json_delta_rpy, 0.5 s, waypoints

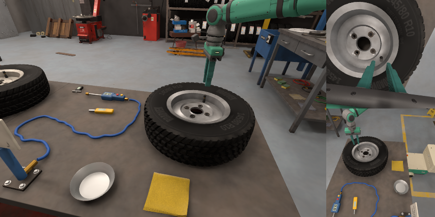R 769 299 213, -1 0 -100, 98 19 -1, 34. Camera 16 371 535, 82 15 -55, 19 -98 2

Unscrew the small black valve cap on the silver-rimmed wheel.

{"arm": {"position": {"x": 3.6, "y": -1.2, "z": -19.5}, "rotation": {"roll": 0.4, "pitch": -0.6, "yaw": -17.4}}}
